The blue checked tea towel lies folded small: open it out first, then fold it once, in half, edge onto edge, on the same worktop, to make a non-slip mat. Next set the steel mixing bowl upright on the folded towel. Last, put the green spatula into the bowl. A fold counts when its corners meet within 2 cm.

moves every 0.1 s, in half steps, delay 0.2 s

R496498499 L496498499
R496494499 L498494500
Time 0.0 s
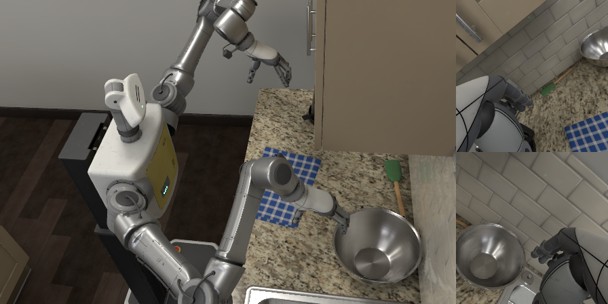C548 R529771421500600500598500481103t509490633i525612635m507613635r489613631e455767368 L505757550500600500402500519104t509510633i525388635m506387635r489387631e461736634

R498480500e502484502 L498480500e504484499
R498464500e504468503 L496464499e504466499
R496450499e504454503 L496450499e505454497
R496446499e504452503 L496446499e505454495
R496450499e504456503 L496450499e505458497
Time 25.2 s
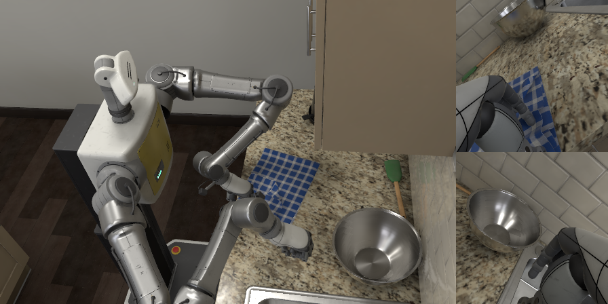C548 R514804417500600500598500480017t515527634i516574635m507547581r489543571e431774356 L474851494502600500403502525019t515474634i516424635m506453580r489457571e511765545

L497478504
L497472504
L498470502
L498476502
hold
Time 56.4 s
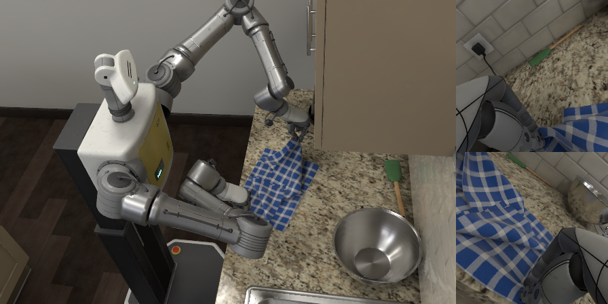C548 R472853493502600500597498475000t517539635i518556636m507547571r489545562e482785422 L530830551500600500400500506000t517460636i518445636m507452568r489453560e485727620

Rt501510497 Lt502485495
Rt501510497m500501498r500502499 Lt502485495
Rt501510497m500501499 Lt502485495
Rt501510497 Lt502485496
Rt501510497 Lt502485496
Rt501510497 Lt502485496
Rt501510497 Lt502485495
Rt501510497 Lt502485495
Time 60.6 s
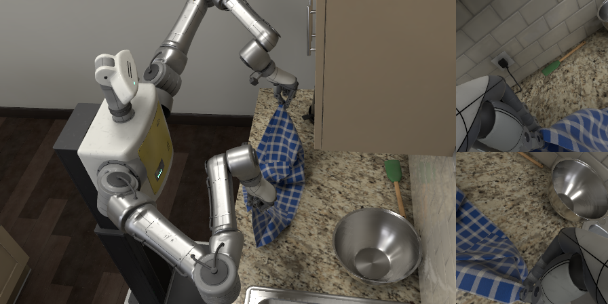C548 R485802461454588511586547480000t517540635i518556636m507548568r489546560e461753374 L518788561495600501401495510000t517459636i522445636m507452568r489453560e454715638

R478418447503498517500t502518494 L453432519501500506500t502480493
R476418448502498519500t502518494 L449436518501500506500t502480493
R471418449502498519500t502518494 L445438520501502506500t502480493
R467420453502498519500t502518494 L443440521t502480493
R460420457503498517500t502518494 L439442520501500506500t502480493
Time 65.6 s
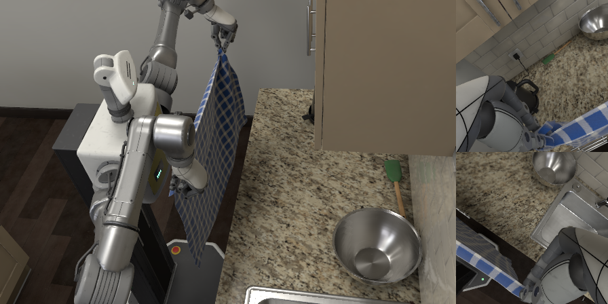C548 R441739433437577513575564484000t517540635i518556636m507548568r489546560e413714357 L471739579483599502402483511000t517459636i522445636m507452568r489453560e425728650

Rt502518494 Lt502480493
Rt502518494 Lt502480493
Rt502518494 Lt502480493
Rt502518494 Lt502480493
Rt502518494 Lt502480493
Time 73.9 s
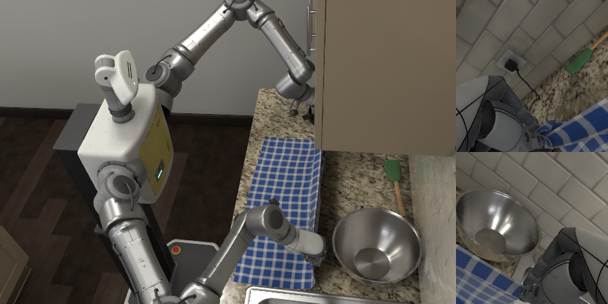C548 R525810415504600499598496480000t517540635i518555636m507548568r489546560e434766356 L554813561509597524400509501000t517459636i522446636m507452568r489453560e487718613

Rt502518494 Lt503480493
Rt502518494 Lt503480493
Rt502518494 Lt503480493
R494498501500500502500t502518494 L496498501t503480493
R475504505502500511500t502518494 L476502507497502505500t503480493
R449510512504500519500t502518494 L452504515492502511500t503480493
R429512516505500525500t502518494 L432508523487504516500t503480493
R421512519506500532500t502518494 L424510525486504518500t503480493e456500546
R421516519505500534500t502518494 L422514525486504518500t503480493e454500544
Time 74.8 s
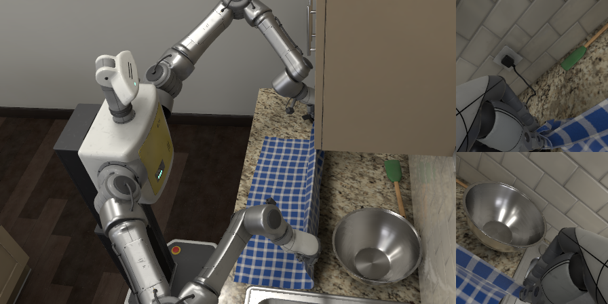C548 R516812417492600502598508480000t517540635i518555636m507548568r489546560e433764355 L546814563503598519400502503000t517459636i522446636m507452568r489453560e482718619

R425522518505500534500t502518494 L424518524486504520500t503480493
R427528516506500532500t502518494 L428526522488504520500t503480493
R427532518506502530500t502518494 L431532521490504520500t503480493
R427540518505502527500t502518494 L431538521492504521500t503480493
R429546516505502525500t502518494 L431540519492504521500t503480493
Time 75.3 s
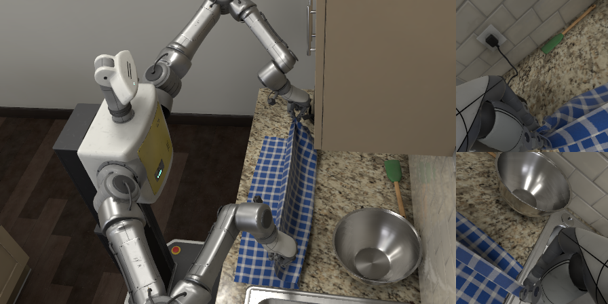C548 R495818422466594507592535481000t517540635i518555636m507548568r489546560e431763354 L527820569487599509401487507000t517459636i522446636m507452568r489453560e470720630

R434552515505502524500t502518494 L435546518492504521500t503480493
R440558514505502524500t502518494 L442554517492502519500t503480493
R449566512504500519500t502518494 L451562513494502517500t503480493e510518500
R458570508503500515500t502518494 L459568510499502514500t503480493e524518493
R466566505502500511500t502518494 L470560506500500510500t503480493e529520487
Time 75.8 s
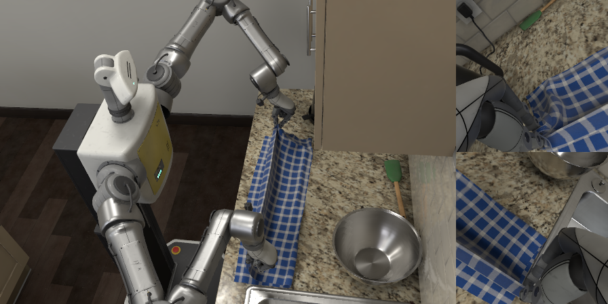C548 R478832427448584512582554481000t517540635i518555636m507548568r489546560e428769354 L511833573471596504405471511000t517459636i522446636m507452568r489453560e466725635

R473554503501500506500t502518494 L475550505501500506500t503480493e525520489
R483532503t502518494 L483528503t503480493
Rt502518494 Lt503480493
R496500499500500500500t502518494 Lt503480493
Rt502518494 L498498500t503480493
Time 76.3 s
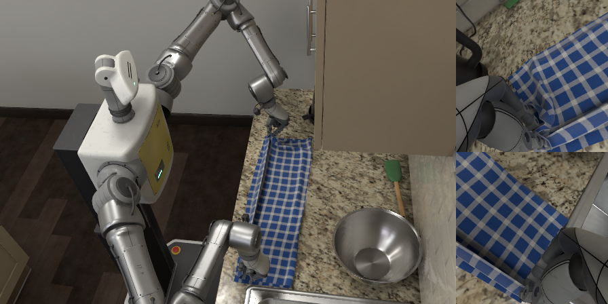C548 R473844428443581513579558482000t517540635i518555636m507548568r489546560e427776355 L506844574467594504407466511000t517459636i522446636m507452568r489453560e471729633

Rt502518494 Lt503480493
Rt502518494 Lt503480493
R500498500t502518494 Lt503480493
Rt502518494 L500498500t503480493
Rt502518494 Lt503480493
R498498500t502518494 Lt503480493
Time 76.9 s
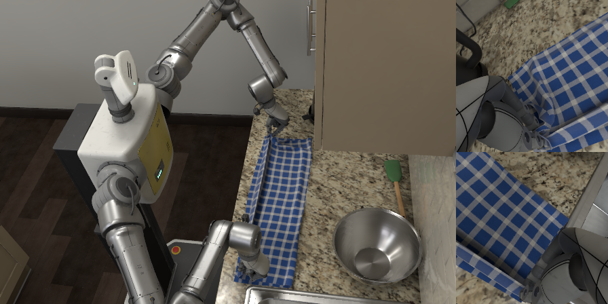C548 R473844428443581513579558482000t517540635i518555636m507548568r489546560e427776355 L506844574467594504406466511000t517459636i522446636m507452568r489453560e471729633

Rt502518494 Lt503480493
Rt502518494 Lt503480493
R505486497t502518494 L502488498t503480493
R518462493501500496500t502518494 L513468495503498496500t503480493
R530440492499500494500t502518494 L526446491505498493500t503480493
R539424489498500491500t502518494e520450500 L535432489506498491500t503480493
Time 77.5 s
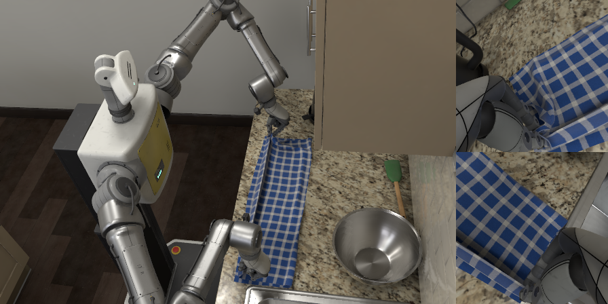C548 R475841428444582513580558482000t517540635i518555636m507548568r489546560e427774355 L508841574467594504406467510000t517459636i522446636m507452568r489453560e470728633

R546420487498500491500t502518494 L539426487506498491500t503480493
R550418486498498489500t502518494 L544428486508498489500t503480493
R552422486496498487500t502518494 L548430485511498488500t503480493
R554424486495498483500t502518494 L553434482513498488500t503480493
R556428485496498481500t502518494 L555438480513498486500t503480493e530470463
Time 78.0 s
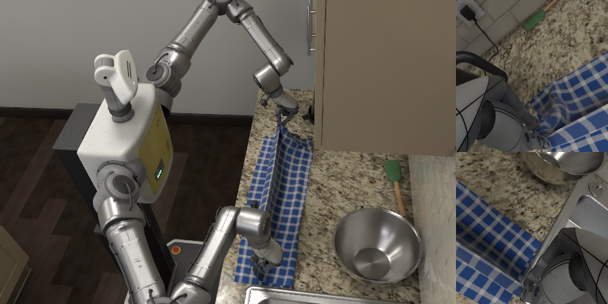C548 R488821424452587511585550481000t517540635i518555636m507548568r489546560e432762355 L519823571476597510403475507000t517459636i522446636m507452568r489453560e469721631

R561432482496498479500t502518494 L559442481515498485500t503480493
R565440480496500477500t502518494 L563448482515498485500t503480493
R573454482495500475500t502518494 L567460479514498482500t503480493
R577476481495500475500t502518494 L571480480512498482500t503480493
R579504481496500479500t502518494 L573502482507500483500t503480493
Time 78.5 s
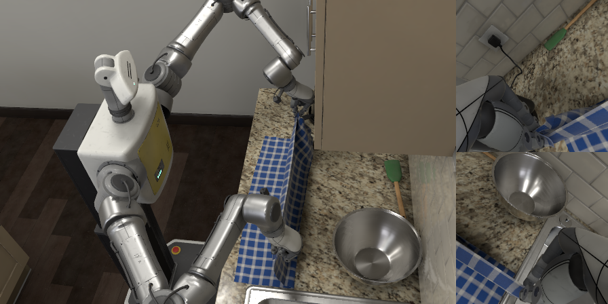C548 R506805420469595507593532481000t517540635i518555636m507548568r489546560e435756356 L536810566488597521401488502000t517459636i522446636m507452568r489453560e477715622

R573526484496500487500t502518494 L566518485504500489500t503480493
R558534487498500491500t502518494 L553524488502502492500t503480493
R538528493t502518494 L534520493t503480493
R515514497t502518494 L513510498t503480493
R498504500t502518494 Lt503480493
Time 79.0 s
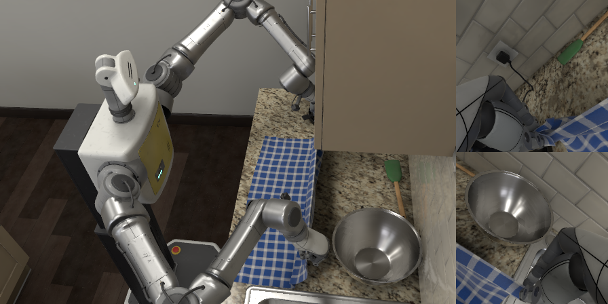C548 R523810416479598505596522480000t517540635i518555636m507548568r489546560e441762359 L552813562496597525400496502000t517459636i522446636m507452568r489453560e487717613

Rt502518494 Lt503480493
Rt502518494 Lt503480493
Rt502518494 Lt503480493
Rt502518494 Lt503480493
Rt502518494 Lt503480493
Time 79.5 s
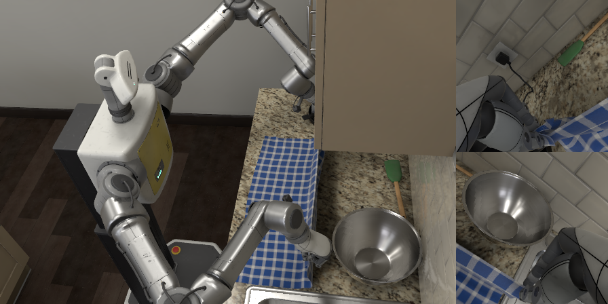C548 R523810416480598504596521480000t517540635i518555636m507548568r489546560e441763359 L552813562497597525400496502000t517459636i522446636m507452568r489453560e487718613

Rt502518494 Lt503480493
Rt502518494 L496498501500500498500t503480493
Rt502518494 Lt503480493
Rt502518494 Lt503480493
Rt502518494 Lt503480493
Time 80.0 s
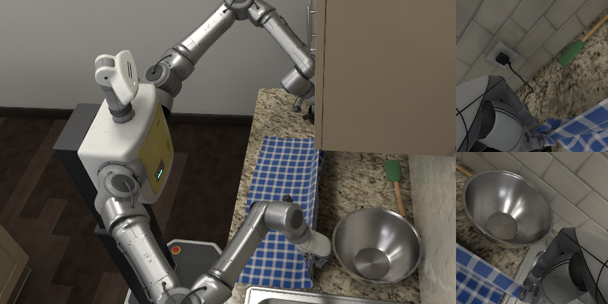C548 R523810416480598504596521480000t517540635i518555636m507548568r489546560e441763359 L552814562498597525400497502000t517459636i522446636m507452568r489453560e487718613

Rt502518494 Lt503480493
R498498500t502518494 Lt503480493
R492500500t502518494 L491500502498500502500t503480493
R466508505501500506500t502518494 L469506510491500504500t503480493e487502516
R438518512503500515500t502518494e485494491 L444514517486502509500t503480493e470506537
R421522517504500519500t502518494 L426518522481502513500t503480493e457510551
R417526518504500519500t502518494 L422524525476502516500t503480493e452516556
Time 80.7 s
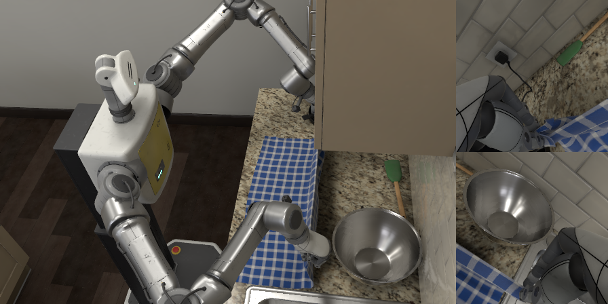C548 R520812416477597505595524480000t517540635i518555636m507548568r489546560e439762358 L549815563495598521400495502000t517459636i522446636m507452568r489453560e483718617

R419536516504500521500t502518494 L425534526474504517500t503480493
R425548518505500524500t502518494 L430546525474504519500t503480493
R434560515505502524500t502518494 L436554522471506521500t503480493
R436566514504502523500t502518494 L441558521472506519500t503480493
R438564514504502521500t502518494 L443556519474504517500t503480493
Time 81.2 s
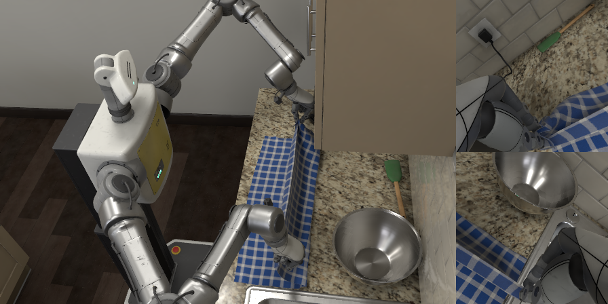C548 R499822421460591509589541481000t517540635i518555636m507548568r489546560e434765356 L530824568481598501402481508000t517459636i522446636m507452568r489453560e471723631

R440560513503500517500t502518494 L444554517476504516500t503480493
R443558511504500513500t502518494 L446552516479504514500t503480493
R445554511504500511500t502518494 L448550516479504512500t503480493
R447548510502500509500t502518494 L452544515482504511500t503480493
R451542509501500506500t502518494 L456538514484502507500t503480493
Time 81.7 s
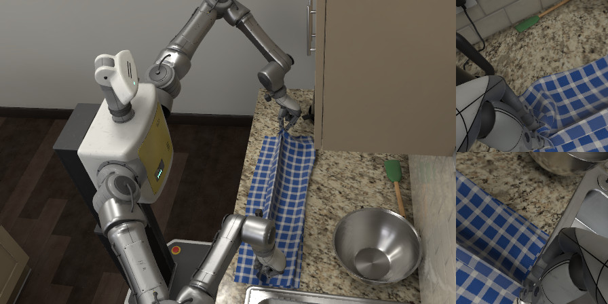C548 R484838425446584512582555482000t517540635i518555636m507548568r489546560e430773355 L515838572467593483406470518000t517459636i522446636m507452568r489453560e464731639

R458534508t502518494 L461532511487500504500t503480493
R464530505t502518494 L466528507489500502500t503480493
R475528503t502518494 L477524504t503480493
R487524502t502518494 L487520502t503480493
R496514499t502518494 L494512499t503480493
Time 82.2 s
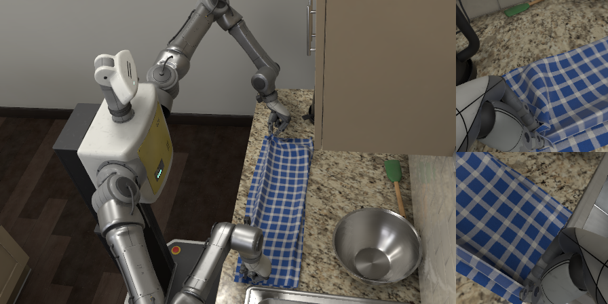C548 R473848427443581513579558482000t517540635i518555636m507548568r489546560e425779355 L506847574462588473408468523000t517459636i522446636m507452568r489453560e459737642

Rt502518494 Lt503480493
Rt502518494 L498498500t503480493
Rt502518494 Lt503480493
Rt502518494 Lt503480493
Rt502518494 Lt503480493
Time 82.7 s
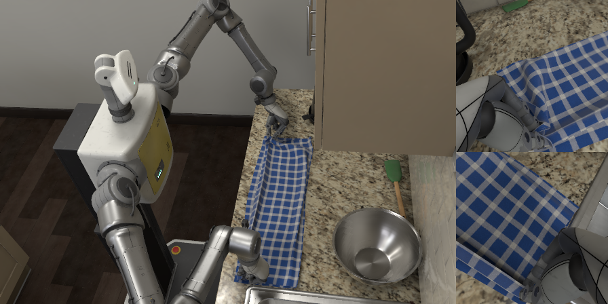C548 R472850428443581513579558482000t517540635i518555636m507548568r489546560e425780355 L505849574462588473408468523000t517459636i522446636m507452568r489453560e460737642

Rt502518494 Lt503480493
R496496499t502518494 L493494496504500499500t503480493
R496490501t502518494 L488486498511500498500t503480493e503488496
R494490501t502518494 L487486504513500498500t503480493
R492494500t502518494 L487494505t503480493
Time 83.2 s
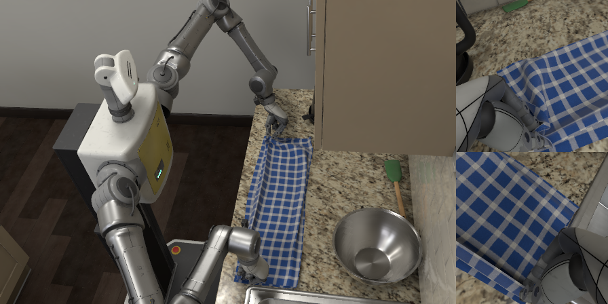C548 R472849428443581513579558482000t517540635i518555636m507548568r489546560e425779355 L504848574463590475408468522000t517459636i522446636m507452568r489453560e460736642

R494502501t502518494 L489502504t503480493
R496508501t502518494 L491506502502500500500t503480493
Rt502518494 Lt503480493
Rt502518494 Lt503480493
Rt502518494 Lt503480493
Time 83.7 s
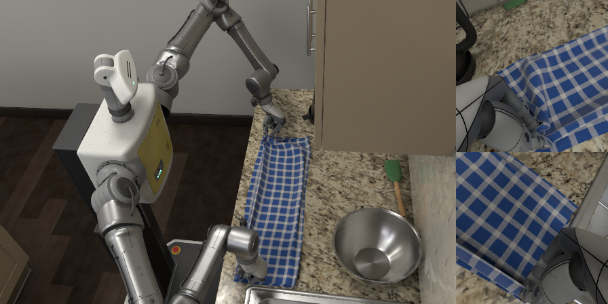C548 R471850428443581513579558482000t517540635i518555636m507548568r489546560e425780355 L502849576463590479408467520000t517459636i522446636m507452568r489453560e460735642

R496500499t502518494 Lt503480493
Rt502518494 Lt503480493
Rt502515495i503486495m500500501r500500501 Lt502483494i498514494m500500501r500501501
Rt500505497i500498498m500499505r500498505 Lt500496497i497501498m500501506r500502505
Rt499494499i498511500m500498509r500497508 Lt498509498i496485500m500501509r500504508
Rt499492499i496518501m500500507r500499506 Lt498511498i498480500m500499508r500501506
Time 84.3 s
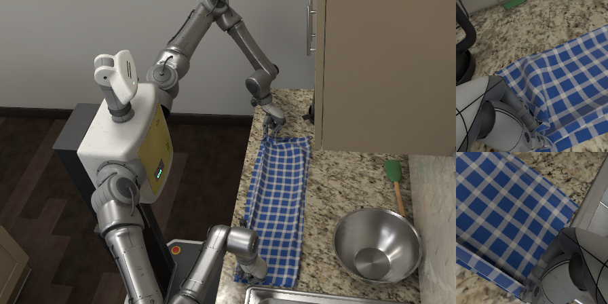C548 R471850428443581513579558482000t517540635i520555636m507548569r489546561e425780355 L502849576463590479408467520000t517461636i519446635m507452569r489454561e460735642

Rt499491500i497521500m500500507r500499506 Lt498513499i497480499m500500506r500501506
Rt499495500i499509499m500500502 Lt499507500i499491500m500501504r500500504
Ri500501499m500500502 Lm500501502
Rm500500501r500500501 Lt500500501i500501501
hold
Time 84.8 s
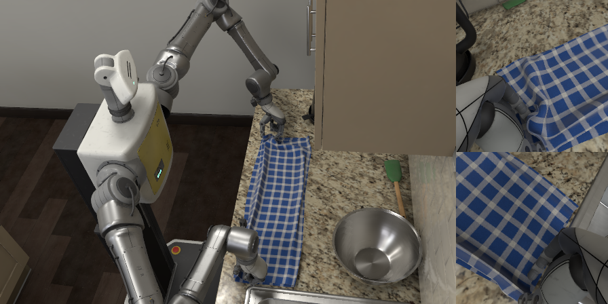C548 R471850428443581513579558482012t515531634i516571635m507547579r489543571e425780355 L502849576463590479408467520018t515473634i517425635m507453580r489456571e460735642

Lt500499500
hold
Rt500502500i500499500
R500484498t501507499i501494499m500500499r500500499 L500486502
R505460495t501512497i502489497m500500496r500500497 L502466509
R510442490t500498500i500501500m500500501r500500501 L505448513500500498500
R515436487500500498500r500500501 L505440515503500496500
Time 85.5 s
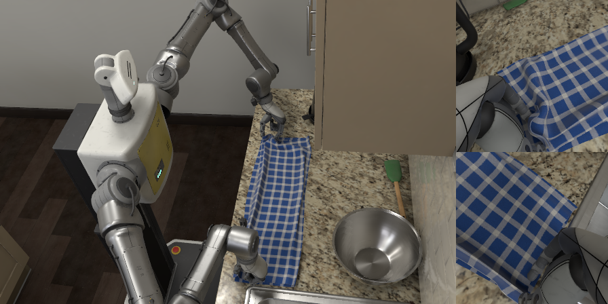C548 R472847428443581513579558482003t516537633i517565634m507547578r489543570e425778355 L503846576463590479408467520017t515472634i516426636m507453580r489456571e457734643

R520438482499498496500r500500502 L507440516507498493500
R529440477499498494500 L511440515512498490500
R532444474498498491500 L514440513515498487500
R534444474498500491500e505458497 L516440513517498485500
R529448477498498491500 L512444511515498487500
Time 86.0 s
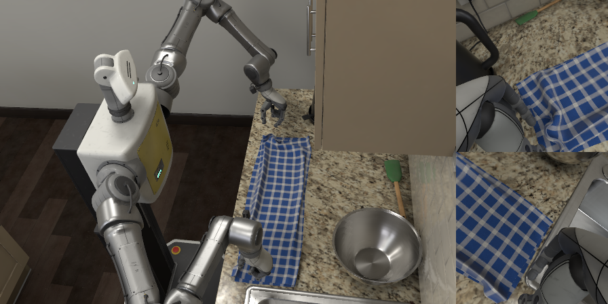C548 R478831423447584512582554482011t515531634i517570635m507547580r489543571e425767353 L506831581470594485405473517017t515472634i516426636m507453580r489456571e447729646

R524456480499498494500 L510452510513498488500
R515470487499500496500 L507468507509500494500
R507486493 L502486502505500497500
hold
R498500500
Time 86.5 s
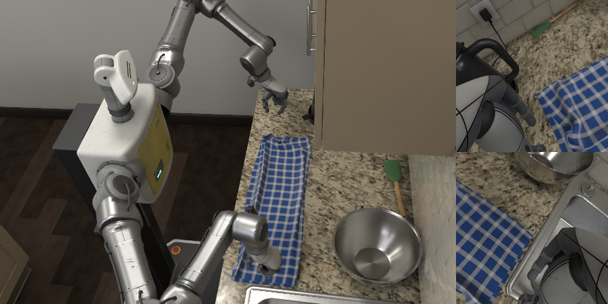C548 R484822419451587510585550482011t515531634i517570635m507547580r489543571e425760352 L509821584479598494403480513017t515472634i516426636m507453580r489456571e442726646

hold
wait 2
R496498499 L496498497
L496498497
R496500499
hold
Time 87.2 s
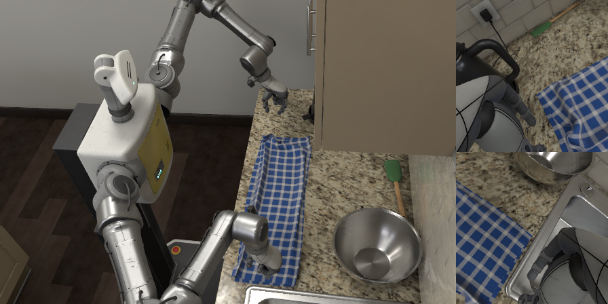C548 R484822419451587510585550482011t515531634i517570635m507547580r489543571e425760352 L509821583479598494403480513017t515472634i516426636m507453580r489456571e442726646

hold
R498498500e504494501
Re506468501 Le504500499
Re508444502 Le504498499
Re511434504
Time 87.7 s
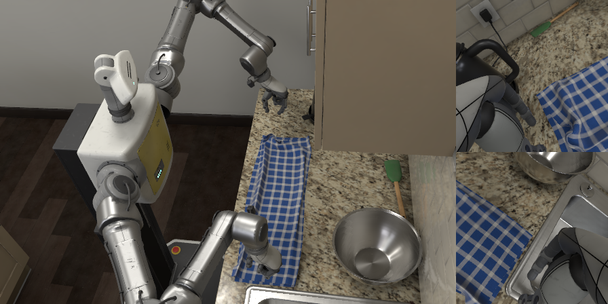C548 R484822419451587510585550482011t515531634i517570635m507547580r489543571e425758352 L509821583479598494403480513017t515472634i516426636m507453580r489456571e442726646

Re509436506 Le504500499
Re511438508
Re510442510
Re512438513
Re513442515
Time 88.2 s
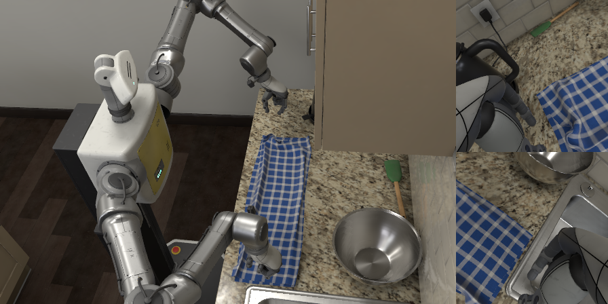C548 R484823419451587510585550482011t515531634i517570635m507547580r489543571e428741354 L509821583479598494403480513017t515472634i516426636m507453580r489456571e442726646

R498498500e515444517
Re516444520
R496500501502496498500t500501500e513446519 L495502497t500499500i500503500
R489504506505486495500t501505500i500497500e499472506 L486520479496500497500t501496500i500506500
R478508510508474491500e485500493 L476540456491502492500
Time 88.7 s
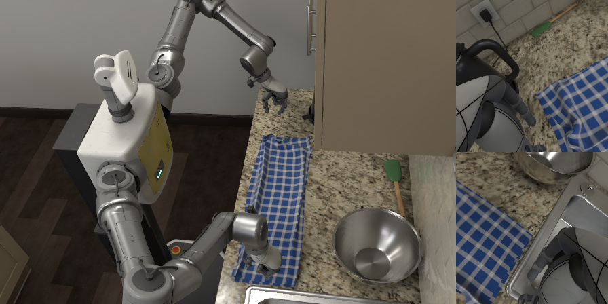C548 R484822419451587510585550482011t515531634i517570635m507547580r489543571e431727358 L509821583479598494403480513017t515472634i516426636m507453580r489456571e442726646

R471514513511468488500e476512487 L467560438488502489500t501496500i500505499
R471514513513466488500t500499500e473518484 L464568434488502487500t501497500
R471514514513466488500t501509498i501492498m500500498r500500499e474520487 L467566440488502489500t500497499i501506499
R473514515513466488500t500499500i500501500m499500500r500501500e478510489 L475558454491502492500t501485495i502516495m500500498r500500498
R472516517513466488500t500499500i500500501r500501500e498472508 L484554478495500495500t500499501i500500501m500500501r500500501
